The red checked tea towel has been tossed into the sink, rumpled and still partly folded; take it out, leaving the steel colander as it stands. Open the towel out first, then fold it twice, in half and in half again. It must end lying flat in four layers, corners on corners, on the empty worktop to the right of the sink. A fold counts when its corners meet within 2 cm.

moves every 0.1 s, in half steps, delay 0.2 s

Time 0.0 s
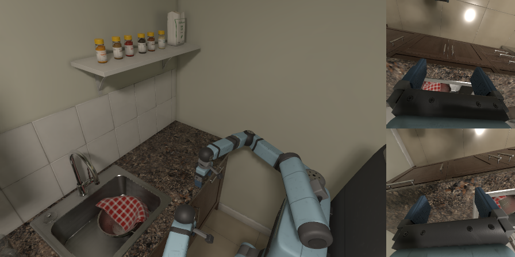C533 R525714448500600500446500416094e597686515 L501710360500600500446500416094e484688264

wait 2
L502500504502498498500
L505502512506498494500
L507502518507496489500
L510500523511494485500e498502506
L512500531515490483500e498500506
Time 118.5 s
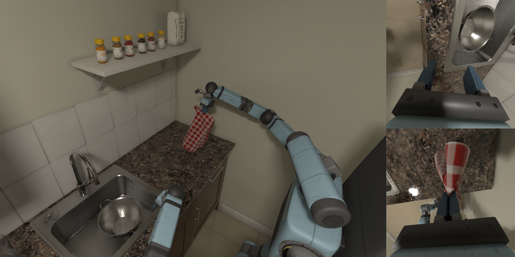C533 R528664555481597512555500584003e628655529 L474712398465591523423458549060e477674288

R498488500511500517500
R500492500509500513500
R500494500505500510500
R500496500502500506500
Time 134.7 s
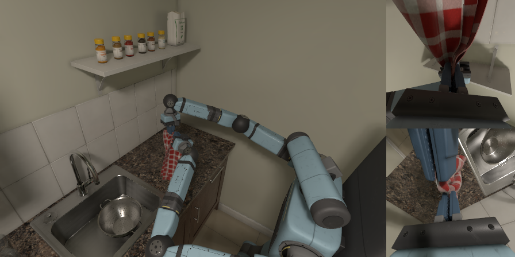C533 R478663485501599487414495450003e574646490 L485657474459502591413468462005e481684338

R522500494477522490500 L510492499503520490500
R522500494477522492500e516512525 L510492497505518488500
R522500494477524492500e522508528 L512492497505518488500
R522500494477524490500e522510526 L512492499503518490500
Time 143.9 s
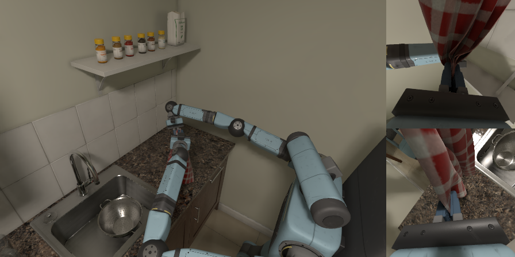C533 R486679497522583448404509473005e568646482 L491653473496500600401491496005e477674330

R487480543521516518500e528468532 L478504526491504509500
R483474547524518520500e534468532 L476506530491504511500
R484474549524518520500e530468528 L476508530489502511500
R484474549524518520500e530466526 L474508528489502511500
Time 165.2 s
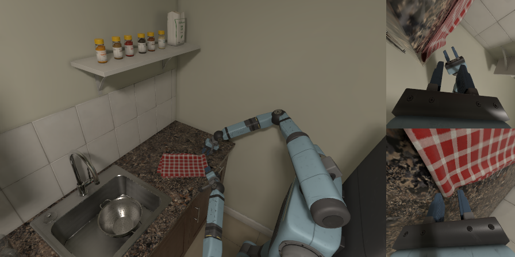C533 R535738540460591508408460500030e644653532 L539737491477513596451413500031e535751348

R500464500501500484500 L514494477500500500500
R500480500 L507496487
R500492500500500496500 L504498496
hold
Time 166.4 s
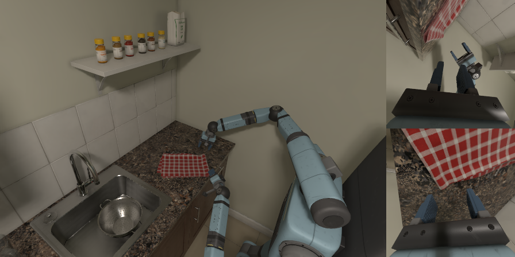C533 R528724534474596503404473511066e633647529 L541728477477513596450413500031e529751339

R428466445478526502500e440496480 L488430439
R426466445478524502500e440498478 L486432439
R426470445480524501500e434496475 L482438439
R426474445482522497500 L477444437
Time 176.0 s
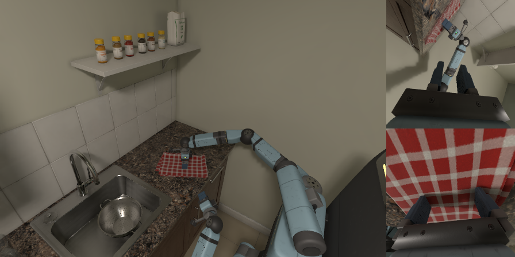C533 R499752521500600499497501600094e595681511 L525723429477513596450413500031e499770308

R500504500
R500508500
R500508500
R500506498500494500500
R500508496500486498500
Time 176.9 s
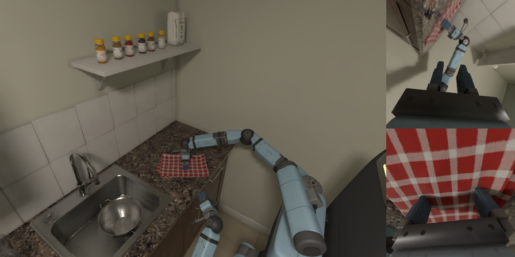C533 R499753520500600500481500598094e595682511 L525723429477513596450413499031e499770308

R499508486498462500500
R499508488500462500500
R499508486500464498500
R499508486500464498500
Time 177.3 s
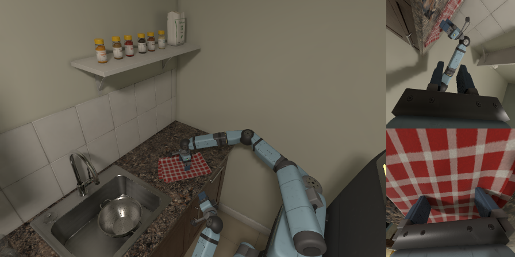C533 R498753517500600500456500590094e595682511 L525723429477513596450413500031e499770308

R499508486500462500500
R499508488500464500500
R499508490500472498500
R499508492500480498500
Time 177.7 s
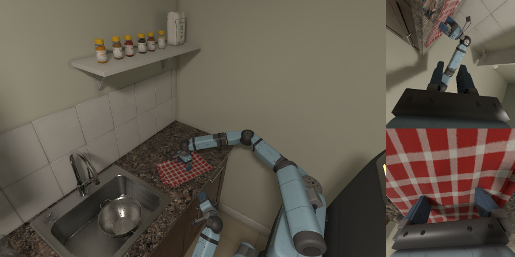C533 R498753514500600500434500575094e595683511 L525723429477513596450413499031e499770308

hold
R502508498
hold
hold
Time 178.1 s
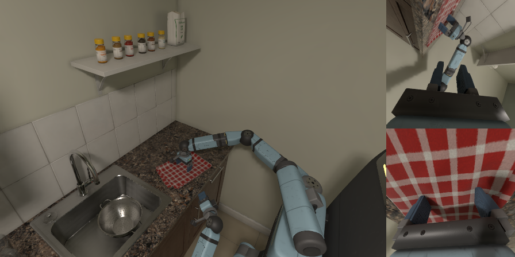C533 R498753513500600501428500569094e595683511 L525723429477513596450413499031e499770308

R500508498500498500500
R500508496500492500500
R502506494500484500500
R501506492500476500500
R499506490500468500500
R499506488500464498500
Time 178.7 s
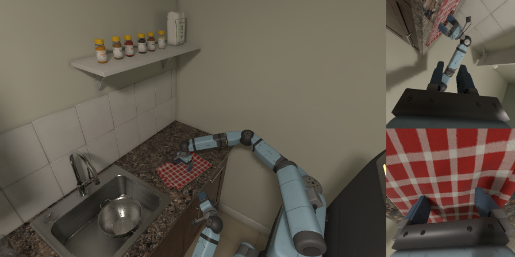C533 R498753513500600501422500563094e595684511 L525723429477513596450413499031e499770308

R499506488500464498500
R499506486498464500500
R499506486498464500500
R499506488500464500500
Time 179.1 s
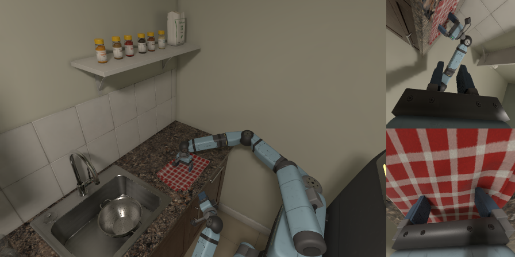C533 R498753510500600500409500541094e595684511 L525723429477513596450413500031e499770308

R499508488500462500500
R501508488500462500500
R501508488500464498500
R499508488500464498500
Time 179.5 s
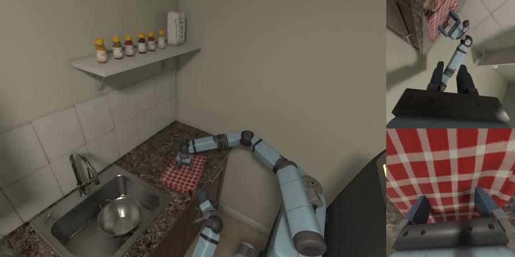C533 R497753508500600500401500515094e595685512 L525723429477513596450413499031e499769308

R499508486500464500500
R499508486498462500500
R499508488498462498500
R499508488500464500500
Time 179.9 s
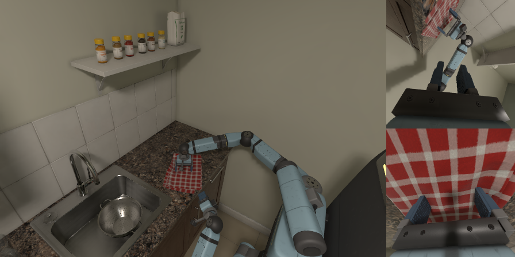C533 R497753505500600500401500489094e595686512 L525723429477513596450413499031e499770308

R499508486500464500500
R499508486500462498500
R499508488500462500500
R499508488500464500500
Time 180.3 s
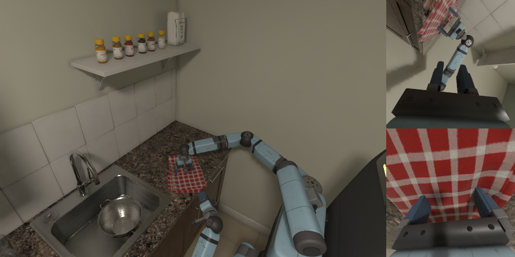C533 R497753503500600500407500463094e595687512 L525723429477513596450413499031e499770308

R499508488500464500500
R499508486500464498500
R499508488498464498500
R499508490498472500500
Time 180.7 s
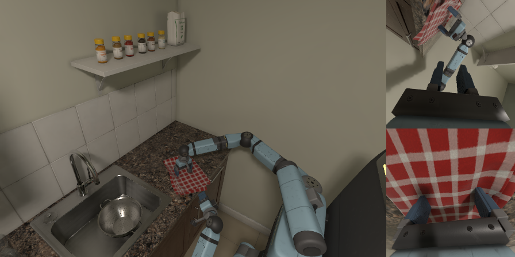C533 R497753500500600500420500440094e595688512 L525723429477513596450413499031e499770308

R499508492500480500500
hold
hold
hold
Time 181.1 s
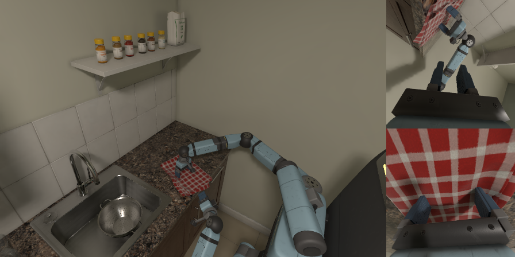C533 R497753499500600500432500427094e594688512 L525723429477513596450413499031e499770308

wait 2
R500496498500496502500
R502482496500496504500
R502462498499496508500 L498500498500500498500
R504448498499494512460 L496496496502498496510
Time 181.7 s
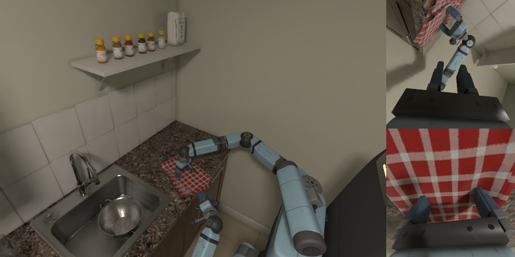C533 R497751498498600500433499425094e595687512 L524723429477513596450413500031e499770308

R508450499501492516460 L489490491505492488500
R508460499501492518460 L481486487509488479500
R508466501499492518465 L477482484510488477500
R510470501499492520500 L473482482512486475500
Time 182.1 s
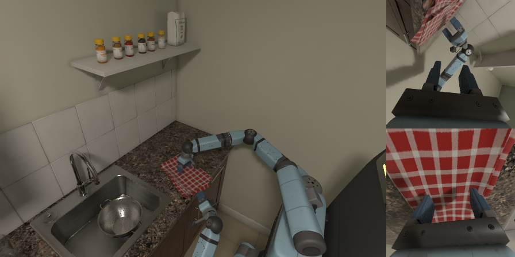C533 R498741498487599500438492422055e602683516 L522721427473512596442418494041e501772308

R510472501499492520500 L473480482512484473500
R510470501499492520500e537488517 L475480482512484473500
R510470501501492520500 L474480480512484473500
R510470501501492520500 L474482480512484473500
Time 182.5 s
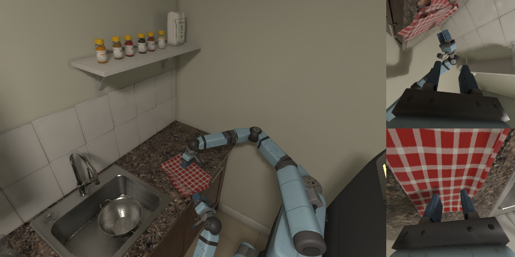C533 R500734498472596499445483418040e611681520 L516716423465510593429433480041e506777309

R510470501499492520500 L475480482512486473500
R510470501499492520500 L473482482512486473500
R510470501499492520500 L472482480512484473500
R510470501501492518500 L472480480512484473500
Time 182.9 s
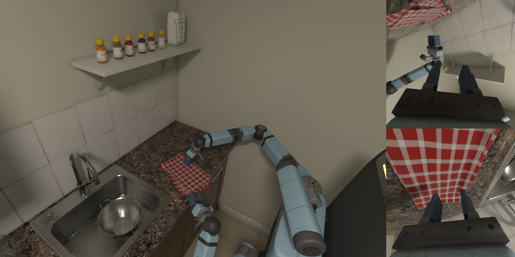C533 R503727499458591497453476415040e619681524 L510712419457510590419451466041e510781312

R510470501501492518500 L475480482512484473500
R510470501499492520500 L475482482510484473500
R510470501499492520500 L475482482510484473500
R512470501499492520500 L474482480512486473500
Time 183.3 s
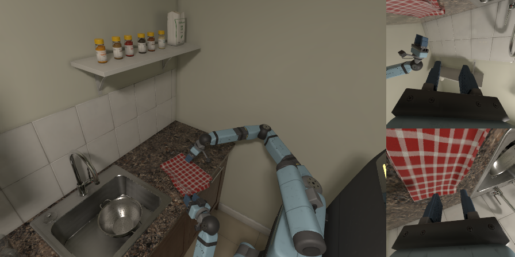C533 R505721499445583495463470412040e627681527 L504708415448512585416472453041e513783318

R510468499501490520500 L474482480512486475500
R510470499501492518500 L477482482510486475500
R508478501499494514500 L481486485509488479500
R506486502499496510500 L485492491507492487500
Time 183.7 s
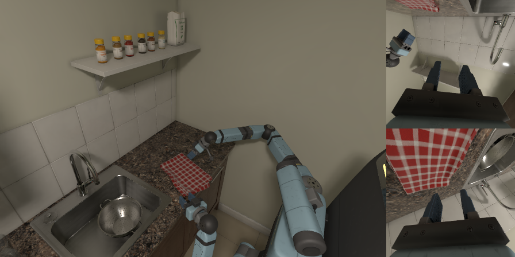C533 R507714499434575492473466410040e635683529 L499704410443516580418493443041e516784325

R502492500500498506500 L492496497504496494500
L498498498500498498500
hold
hold
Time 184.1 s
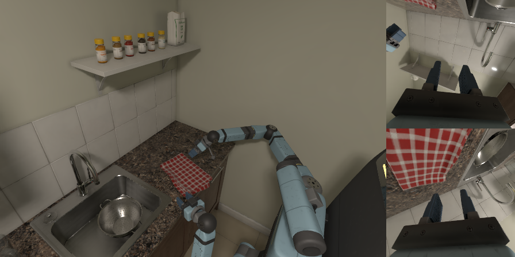C533 R508711499430571490477465409040e637684530 L497703409441518578420500440041e516784328

hold
R500502498498500500500e502496500
R497502490492502503500e502496500
R496500478484502505500
R493498464477502508500e498504500
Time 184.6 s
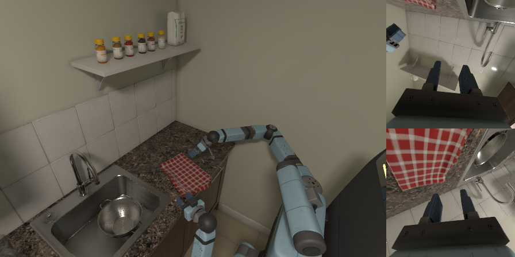C533 R508712498430570489476462411040e637683529 L497703409440518578420500439041e516784328

R493498456469504508500e498504500
R492496446461506509500e496506500
R493492438453508511500e500510502
R495488432443510510500e498514502
